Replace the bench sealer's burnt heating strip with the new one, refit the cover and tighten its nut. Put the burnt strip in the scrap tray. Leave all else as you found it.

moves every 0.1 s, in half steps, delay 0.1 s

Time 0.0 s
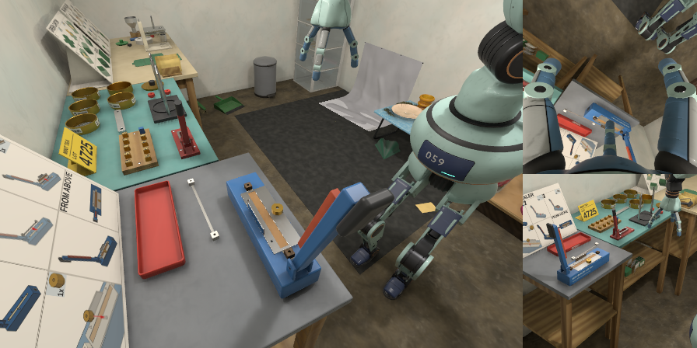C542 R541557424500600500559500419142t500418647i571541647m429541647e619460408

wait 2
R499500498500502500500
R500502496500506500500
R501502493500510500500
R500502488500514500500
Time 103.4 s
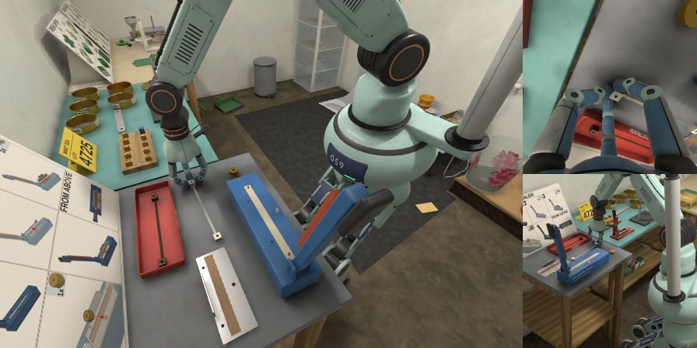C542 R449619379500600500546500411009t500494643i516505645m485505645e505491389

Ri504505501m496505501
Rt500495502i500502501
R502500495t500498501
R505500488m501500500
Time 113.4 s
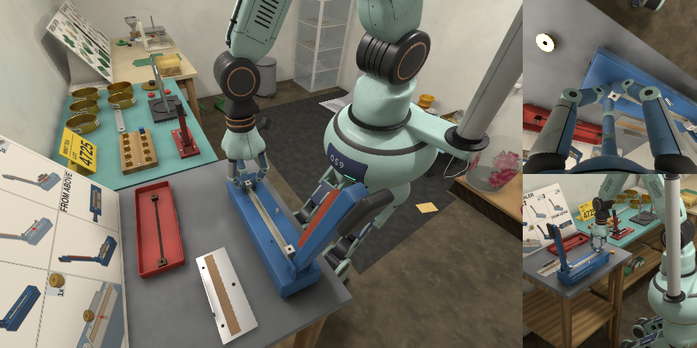C542 R490604362502600495542495410006t500493644i512504645m488504644e532469385

R499504498
R500504500
hold
R500502500
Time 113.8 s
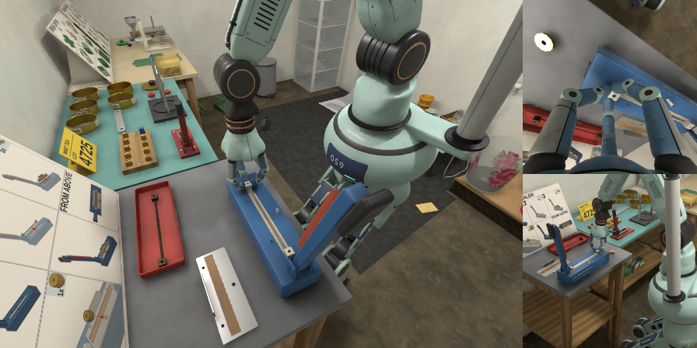C542 R490605361502600495542495410006t500493644i512504645m488504644e531469385

R500502500
hold
Rm535494474
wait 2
R500502500i464493473
hold
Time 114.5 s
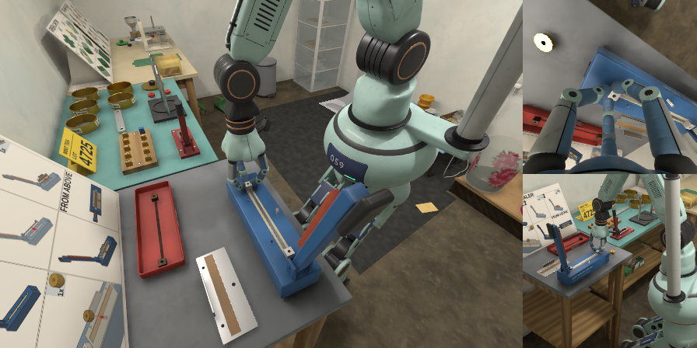C542 R490605362502600495542495410006t500493644i512504645m488504644e531469385

R500502500
R500502500
R500504500
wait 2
Rt500501500i480494488m520495489
R500502500t500499500i499500500m501500500
R500500500t500498500i502501500m499501500
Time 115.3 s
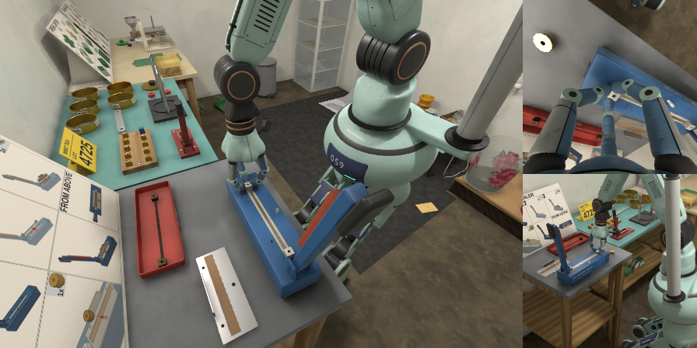C542 R490605361502600495542495410006t500493644i513504645m487504644e531470385

R500498500t500499500i500501500m500501500
Rt500498500i501502500m499502500
R500498500t500496500i502502500m498502500
Rt500490502i505505501m495506501
Rt500490502i505506501m494506501
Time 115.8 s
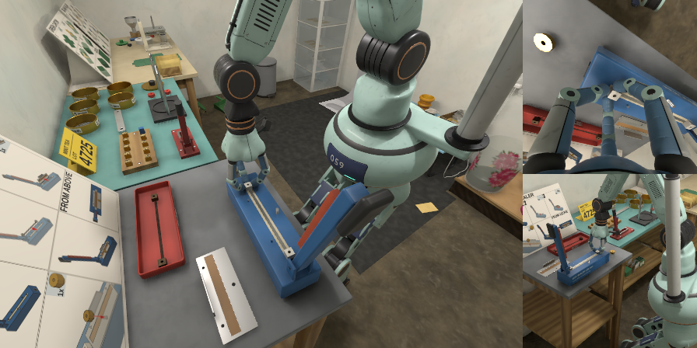C542 R490605361502600495542495410012t500490644i515506645m485505645e531469385

Rt500492502i502504501m497504501
Rt500495502
R500496500t500495501
R500488500t500495501
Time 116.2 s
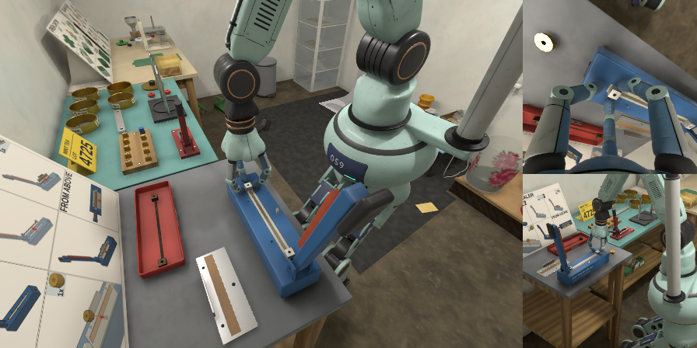C542 R490605361502600495542495410026t500481646i519511646m480511646e531469385

R501482497t500498500
R500478496
R502476495t500501500
R502476495
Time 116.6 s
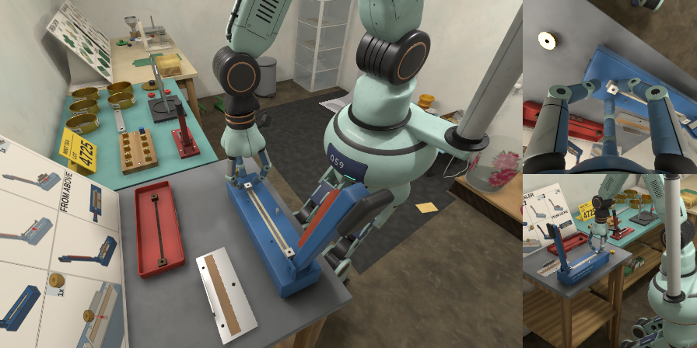C542 R490601361502600495542495410028t500477646i519511646m480511646e534468386

R500486496
hold
hold
hold
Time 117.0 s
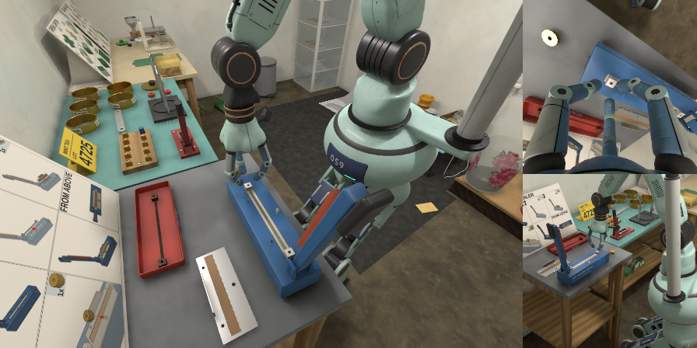C542 R490598360502600495542495410028t500478646i519511646m480511646e536466387

R495498482501486502500
R490496465501470502500
R490496457501464502500
R491496459501464502500
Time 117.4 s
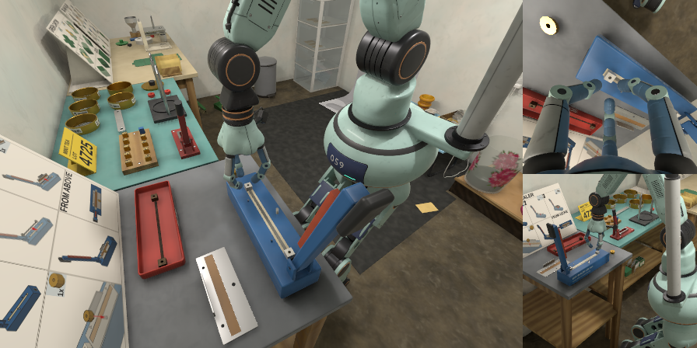C542 R489598356502600496552496415028t500478646i519511646m480511646e535467385

R489496458501464502500
R490496457501464502500
R490496457501464502500
R489496458501464502500
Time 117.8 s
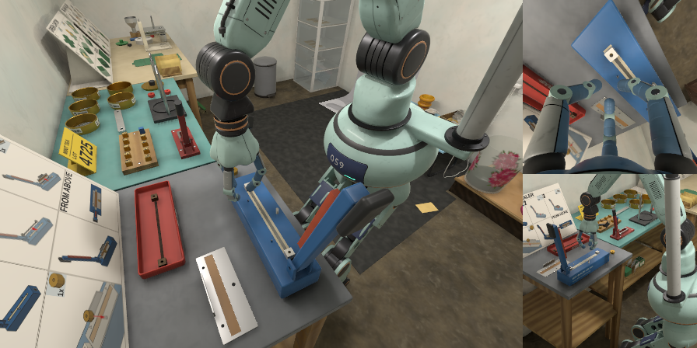C542 R487597347502600498573497432028t500478646i519511646m480511646e534469381

R489496458501464502500
R489496458501464502500
R489496458501464502500
R491498459501464502500
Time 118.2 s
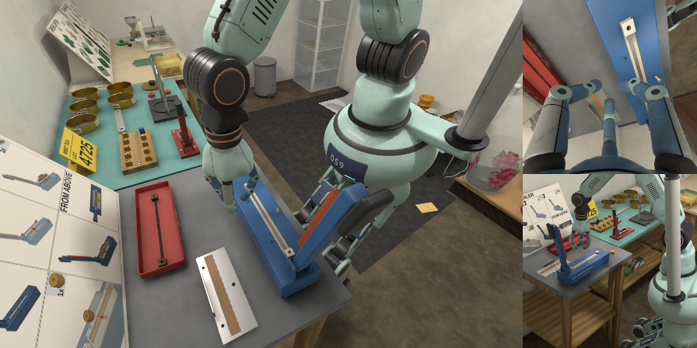C542 R484596338501600499589499455028t500478646i519511646m480511646e532472377

R490496457501464502500
R491496462501466502500
R494498476500480500500
hold
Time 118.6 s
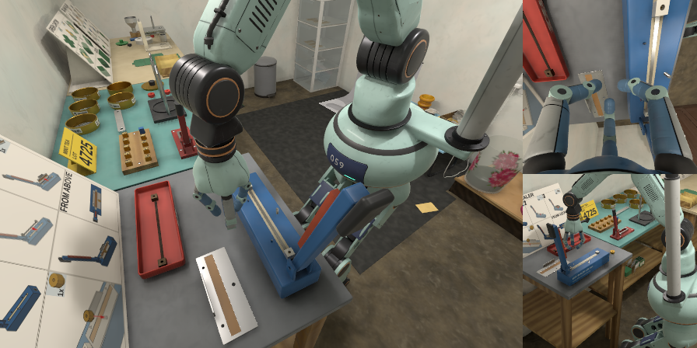C542 R482595329500600501598500481028t500478646i519511646m480511646e531475373

R500500500498500501500
hold
hold
R495508482500488500500
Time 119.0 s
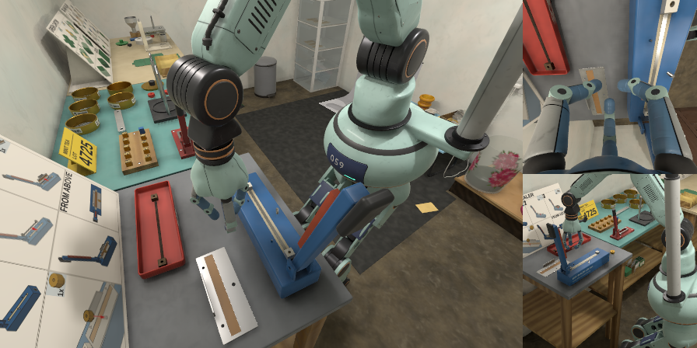C542 R482595328500600500599500484028t500478646i519511646m480511646e531475372

R490516465500474500500
R486520458500470500500
R486518458500470500500
R489516458500470500500
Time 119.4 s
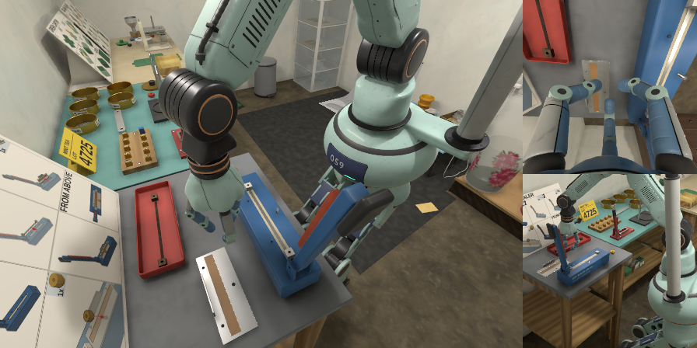C542 R480598322500600500600500499028t500478646i519511646m480511646e528479368

R486516458500470500500
R486516458498470501500
R488516457498470501500
R489516458500470500500
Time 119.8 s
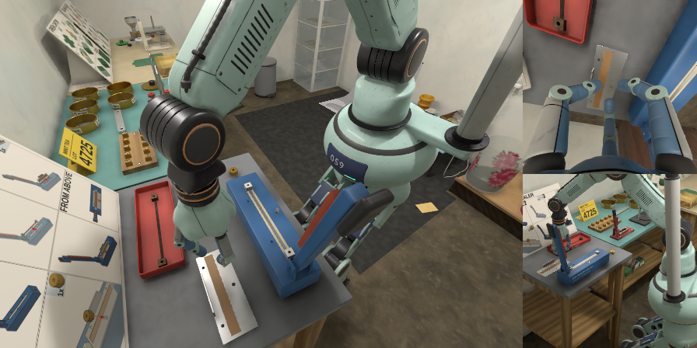C542 R477601312500600500598500522028t500478646i519511646m480511646e525486362

R488518461500472500500
R490524469498482501500
R495530478498492501500
R498534483500494500500
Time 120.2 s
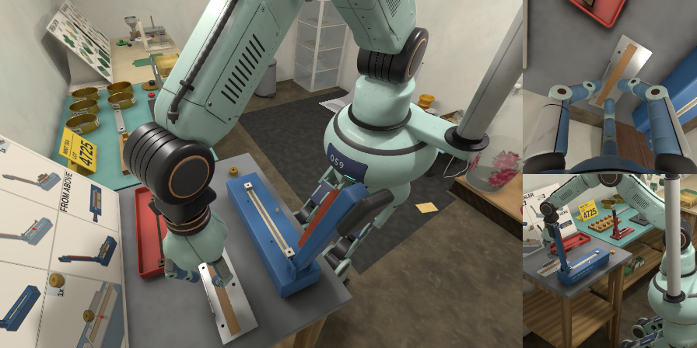C542 R475606304500600500591500540028t500478646i519511646m480511646e523493357

R496530484
R497518490498498501500
hold
hold
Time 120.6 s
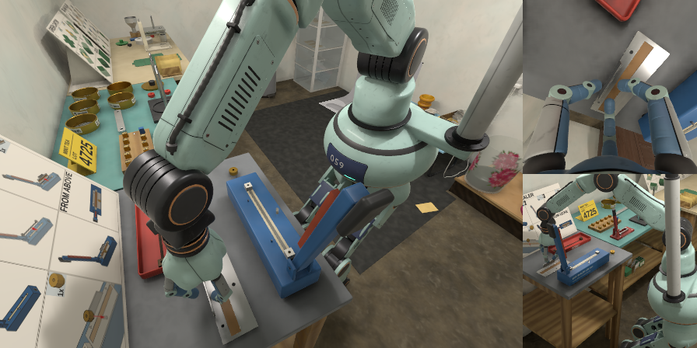C542 R474612301500600500590500543028t500478646i519511646m480511646e521498354

hold
R498510501
R498520501
R500524500
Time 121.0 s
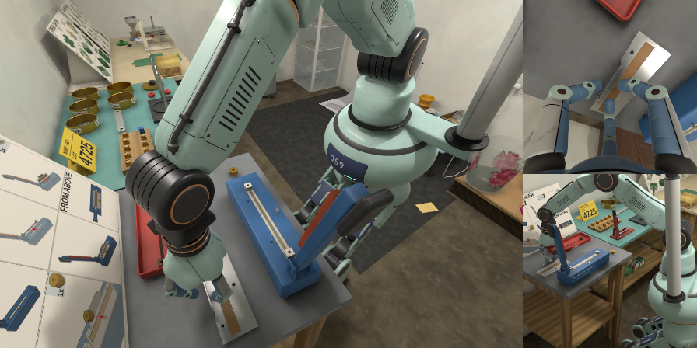C542 R474612301500600500590500543028t500478646i519511646m480511646e521498354

R502522499
R500518500
R500514500
R500508500
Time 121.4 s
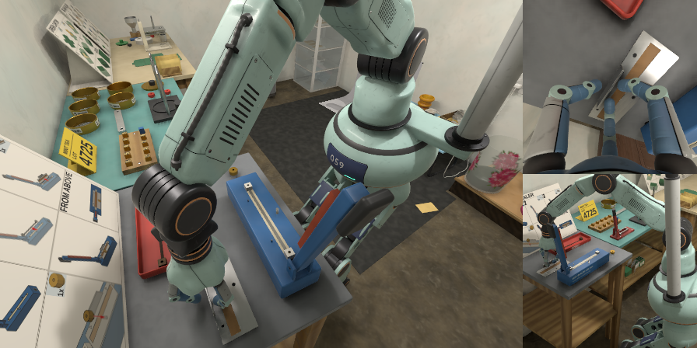C542 R474617301500600500590500543028t500478646i519511646m480511646e520501352

R500502500
hold
Rt500505500i496498500m504499500
hold
Rt500505500m504498500
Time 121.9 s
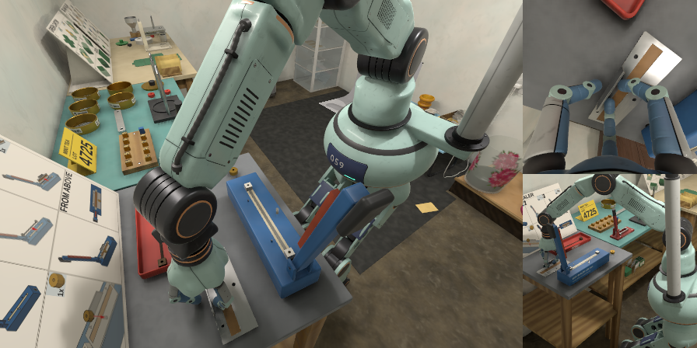C542 R474618301500600500590500543027t500479646i518511646m481510646e520501352

Rt500505500i496498500m503498500
Rt500505500i496498500m503498500
Rt500505500i496498500m504498500
Rt500505500i496498500m504498500
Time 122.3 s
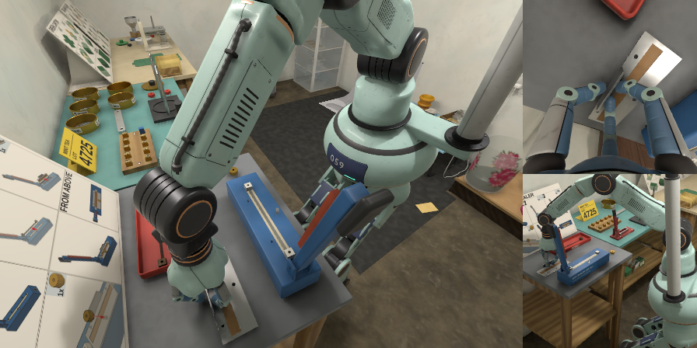C542 R474618301500600500590500543015t500486647i513508646m485509646e520501352

Rt500505500i496498500m504498500
Rt500505500i496497500m504498500
Rt500499500i496497500m504497500
Ri501500500m504497500
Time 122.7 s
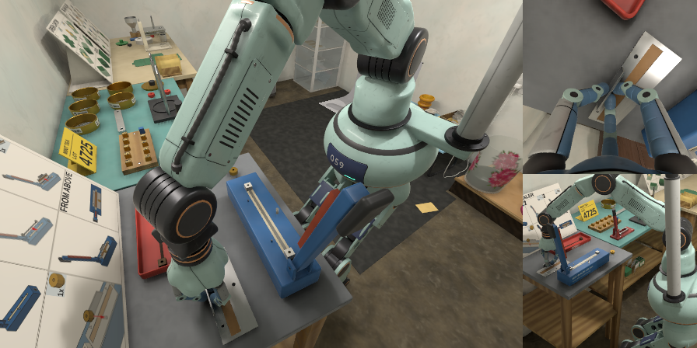C542 R474618301500600500590500543007t500490647i510506647m489507647e520501352

Rt500499499m505496499
Rm505496499
Rt500507497i492495496m507495496
Rt500519490i477486485m520488485
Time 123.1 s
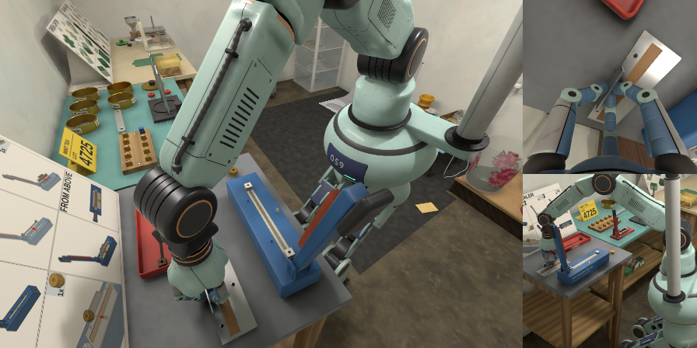C542 R474618301500600500590500543005t500488647i510506647m493505647e520501352

Rt500528481i467481471m530482470
Rt500530478i467480467m532480466
Rt500529479
Ri468481468
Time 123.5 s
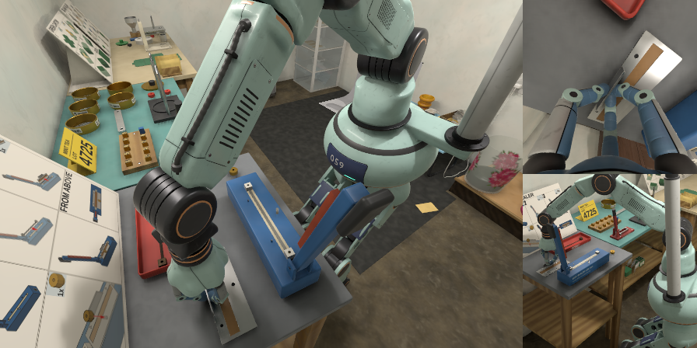C542 R474618301500600500590500543000t500491646i505504645m496504645e520501352

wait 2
R500494500
R500486500
R500468500
R502452499
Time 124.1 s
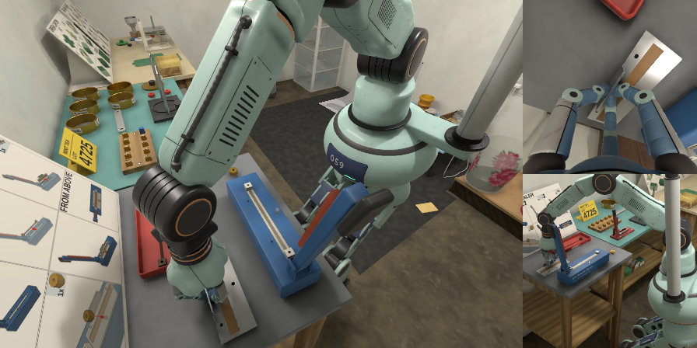C542 R474617301500600500590500543000t500491646i505504645m496504645e520501353

R503446501
R502444504
R508440514
R517442527
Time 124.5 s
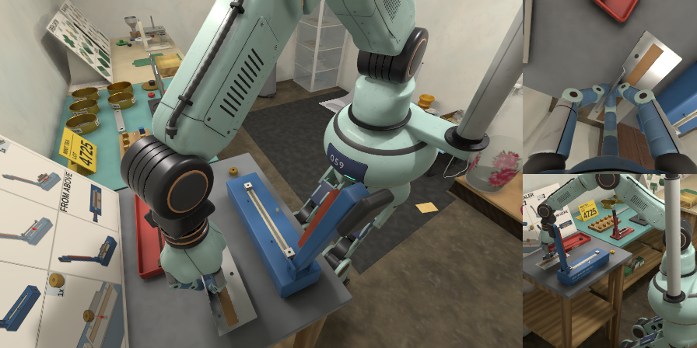C542 R475605301500600500590501543000t500491646i505504645m496504645e523494356

R525462538
R529488546502500499500
R531496549
R533496548
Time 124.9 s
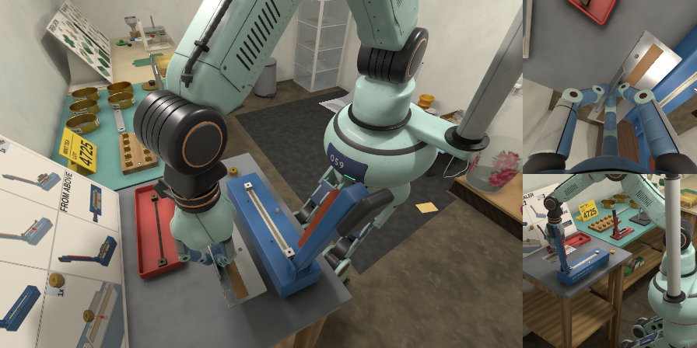C542 R480597309499600500590501543000t500491646i505504645m496504645e527484362

R534496550
R533496548
R533496548
R533498548
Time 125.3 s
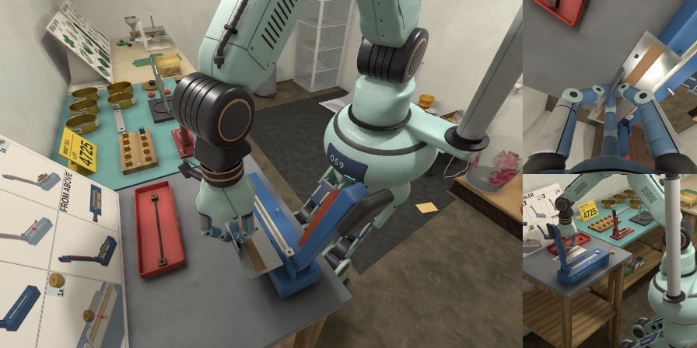C542 R487597320499600500590501543000t500491646i505504645m496504645e532477368

R531498549
R530498547
R523502533
R514506522
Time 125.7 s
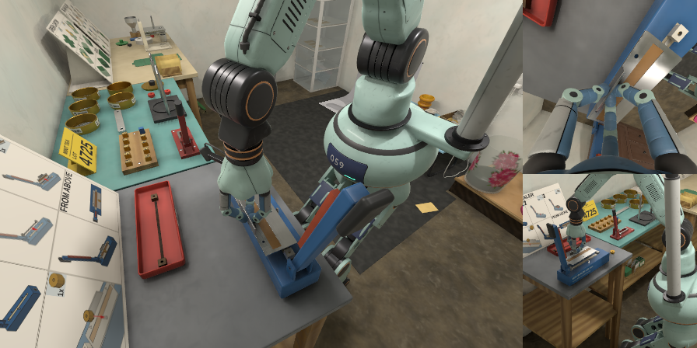C542 R494596330499600500590501543000t500491646i505504645m496504645e536471374

R510510515
R509510513
R507504508
R502500504
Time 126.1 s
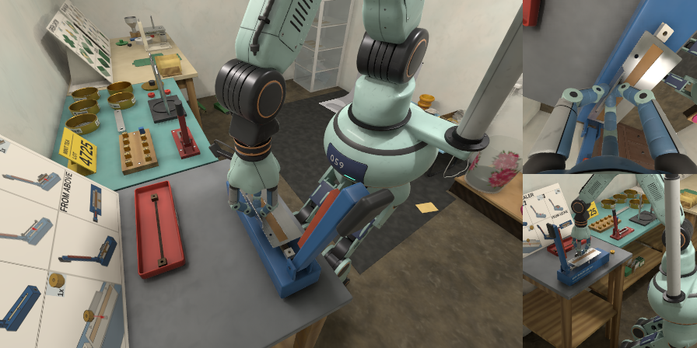C542 R497598334500600500590500543000t500491646i505504645m496504645e537470375

hold
hold
R499502498
R501504497
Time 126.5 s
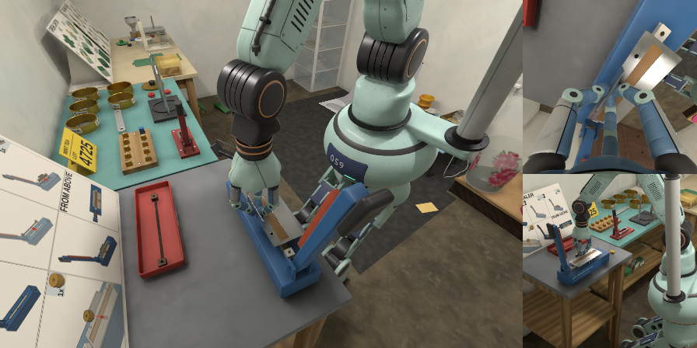C542 R497598335500600500590500543000t500491646i505504645m496504645e537470376

R501504497
R500504500
R500504500
hold
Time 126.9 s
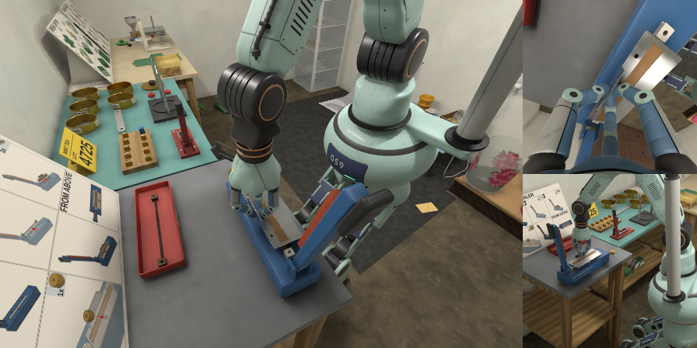C542 R497600335500600500590500543000t500491646i505504645m496504645e536471375

hold
R500500500
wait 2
R500500500
hold
R501502502
R503504501
R502504499
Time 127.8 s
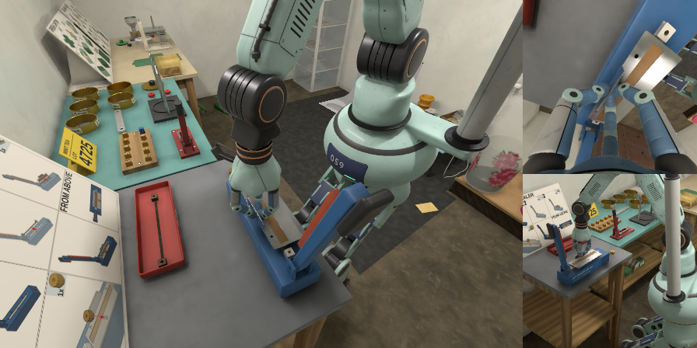C542 R497600335500600500590500543000t500491646i505504645m496504645e536471375

R500504500
R498504501
R500504500
R500504500
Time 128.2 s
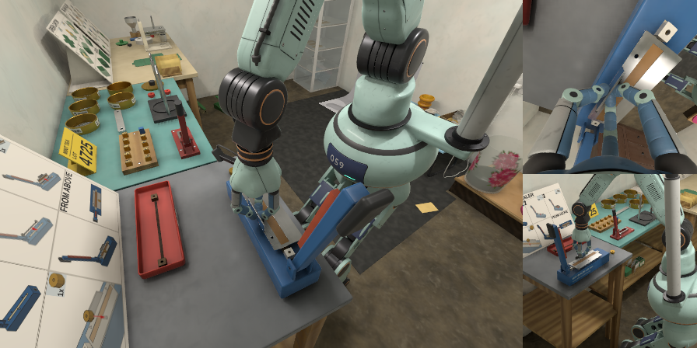C542 R497601335500600500590500543000t500491646i505504645m496504645e536471374

R500504500
hold
hold
hold
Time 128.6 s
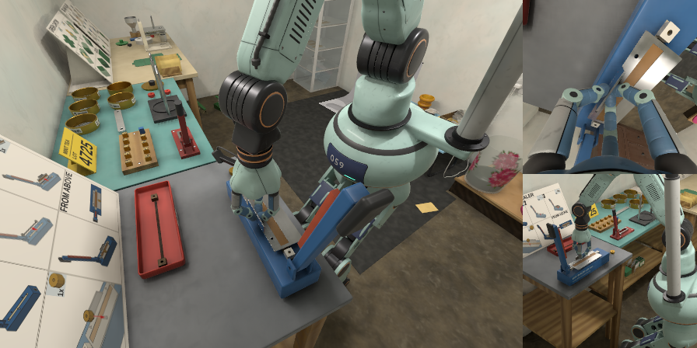C542 R497602335500600500590500543000t500491646i505504645m496504645e535472374

R500502500
R500504500
R500504500
R500504500
hold
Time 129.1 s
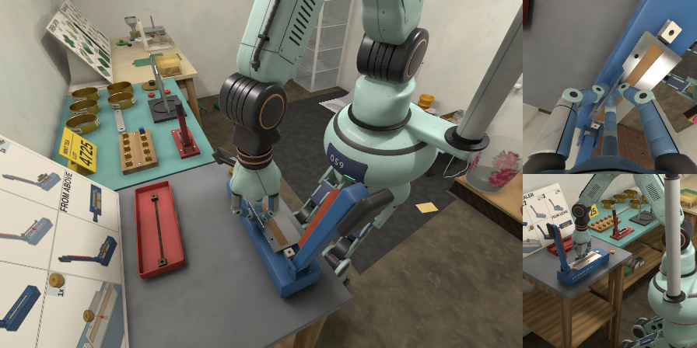C542 R497603335500600500590500543000t500491646i505504645m496504645e535472373

R500502500
R500504500
R500504500
R500504500
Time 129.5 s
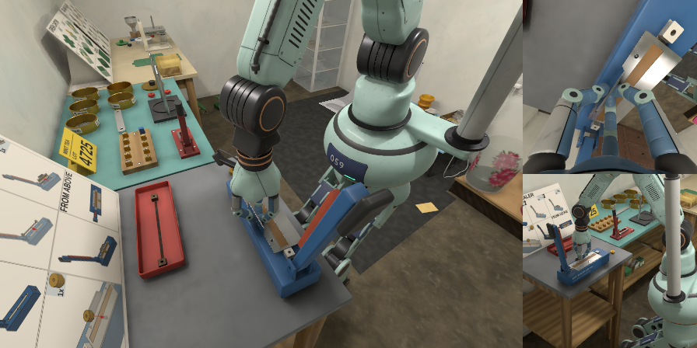C542 R497604335500600500590500543000t500491646i505504645m496504645e534473373

R500504500
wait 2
Rt500515491i482489487m518489486
Rt500501500i499500500m501500500
R500500500t500498500i502501500m498501500
Rt500496500i503502500m497502500
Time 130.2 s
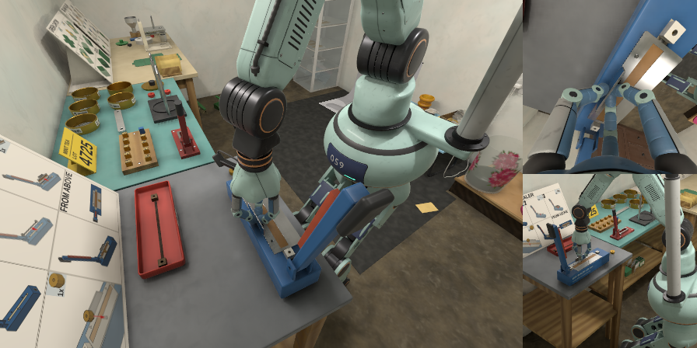C542 R497604335500600500590500543001t500490646i506505646m495505646e534473373

Rt500491500i508504500m490505500
Rt500489500i508504501m490505501
Rt500494500i507503501m489505501
Ri505502501m491503501
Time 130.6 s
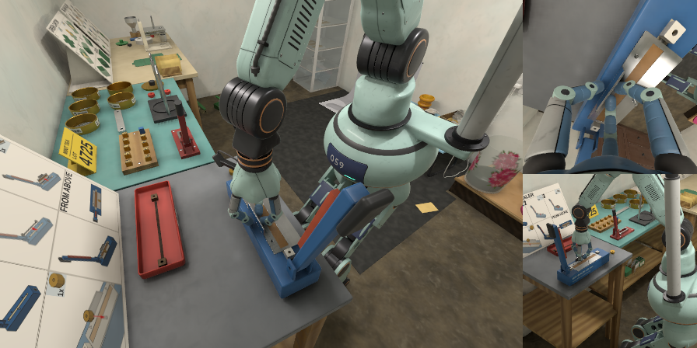C542 R497604335500600500590500543018t500480646i513509646m487509646e534473373

Ri504502501m492503501
Ri504501501
R500496500t500499500i505502501m495502501
R500484500i505502501m496502501
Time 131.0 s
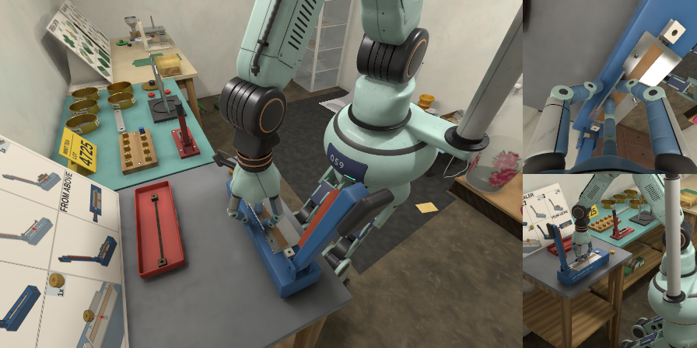C542 R497604335500600500590500543026t500480646i517510646m480511646e534473373

R500476500t500497500m499501500
R500474500i501501500m502500500
R500480500m503499500
hold
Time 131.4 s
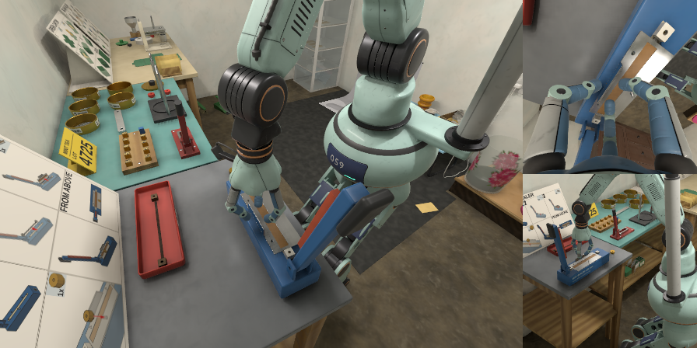C542 R497599335500600500590500543031t500477646i520512647m478512647e536471375

R500498500
hold
hold
R492486523500510500500t500499501i501501500m499501500
R483476548500520500500t500498501i502501500m498501500
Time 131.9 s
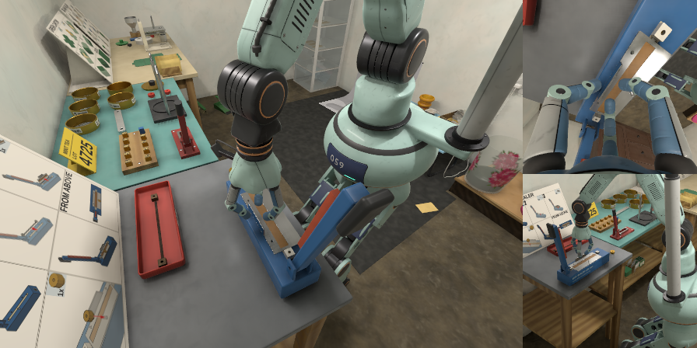C542 R497598335500600500591500542030t500477646i520512647m480512647e537470375

R478482564500522500500t500498500
R477496571500520500500t500497500i502501500m497501500
R476502572500520500500m498501500
R477502574500522500500t500498500i502501500m498501500
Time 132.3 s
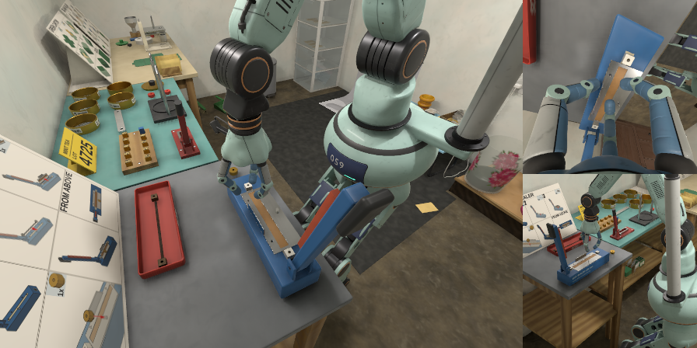C542 R492595350500600499596500527035t500474647i522513647m478513647e538467382

R477502574503522501500
R474500573503522501500t500498500i502501500m498501500
R476502572500520500500
R475502575500520500500t500498500i502501500m498501500
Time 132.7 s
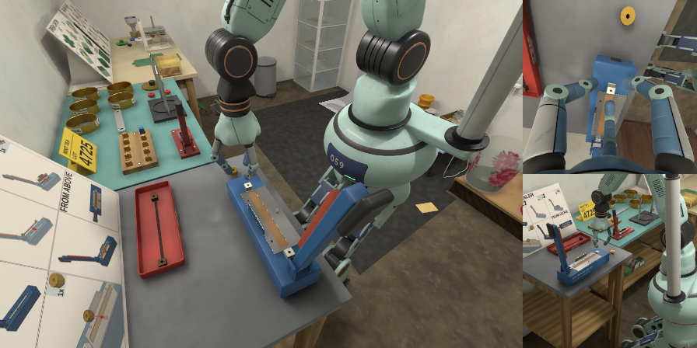C542 R486595366500600500599500511040t500472647i524514647m476514647e537465388

R474502573503520501500
R475504571503520501500m499501500
R480514556500518500500
R487524539500514500500
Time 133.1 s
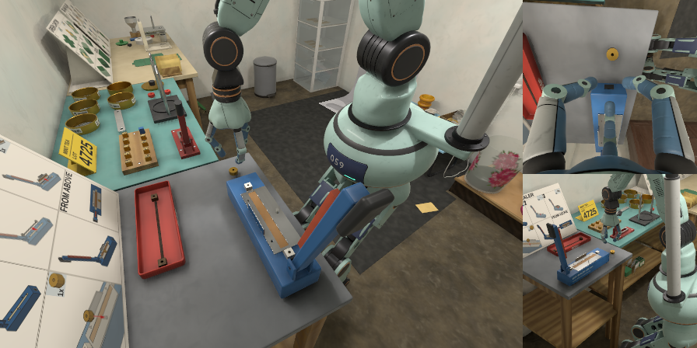C542 R481596381500600499600500495043t500470647i526515647m474515647e534465393

R489530534503510501500
R489534531503510501500
R493538517
R497544506
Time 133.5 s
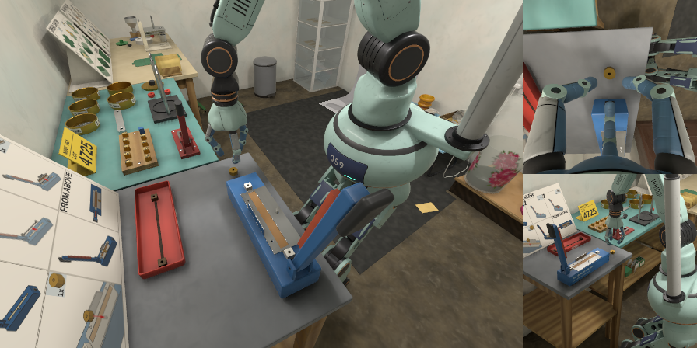C542 R478603388500600500599500487043t500470647i526515647m474515647e528468394

R500548500
R502544499
R502526499
hold
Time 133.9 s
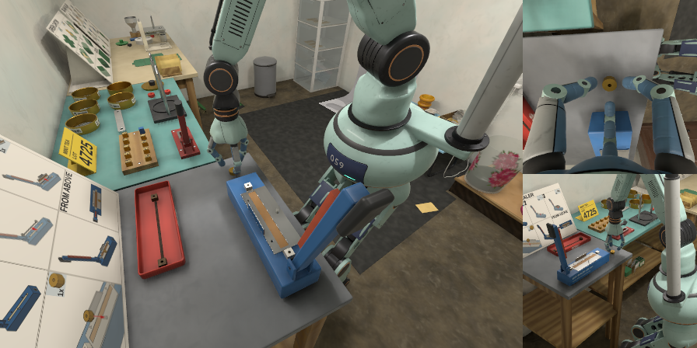C542 R478613389500600500599500487043t500470647i526515647m474515647e521474393

R500500500
hold
R500502500
R500508500500502500500
R500514500
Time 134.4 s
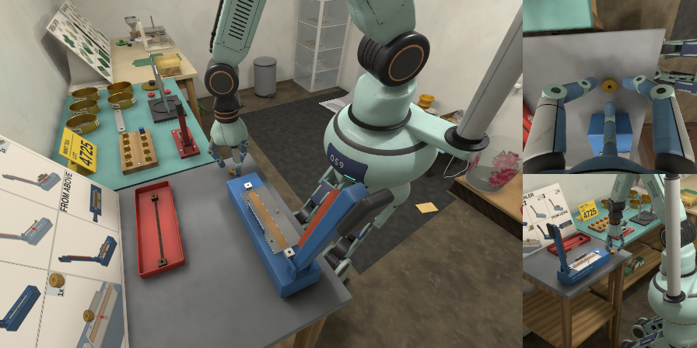C542 R478614389500600500599500487043t500470647i526515647m474515647e520474393

R497518499500502500500
R497518499
R500516500500502500500
R500514500
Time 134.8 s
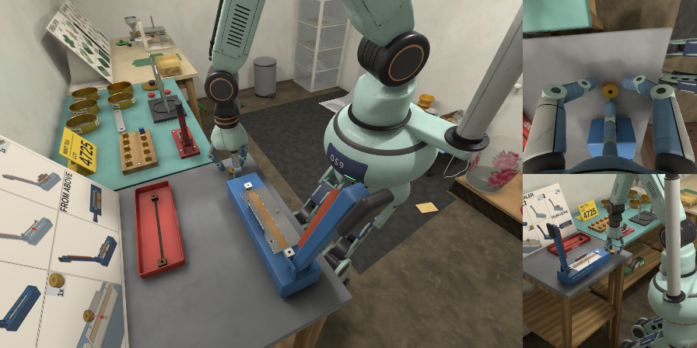C542 R478617389500600500599500485043t500470647i526515647m474515647e517477392

R500508500
hold
Rt500506500i495497500m505497500
hold
Rt500506500i495497500
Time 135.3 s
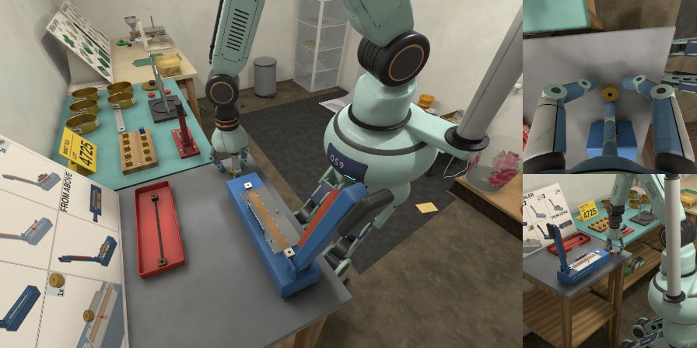C542 R478619389500600500599500485042t500471647i525514647m475515647e516478392

Rt500506500i495497500m505497500
Rt500505500i495497500m505497500
Rt500505500i495497500m505497500
Rt500506500i494497500m505497500
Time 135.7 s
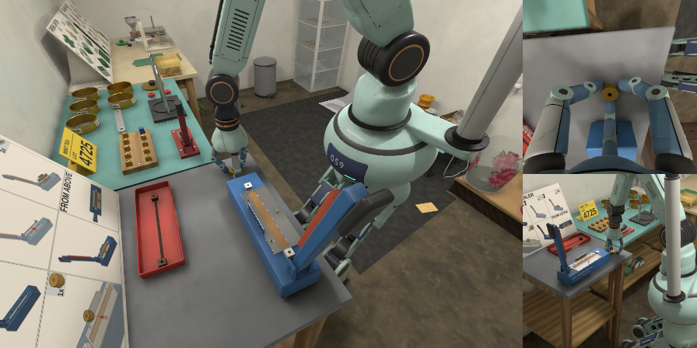C542 R478619389500600500599500485027t500480647i520511647m481511647e516478392

Rt500501500i494497500m503498500
Rt500504498i494497497m505497497
Rt500512494i485491491m516491491
Rt500520489i476486484m524486484
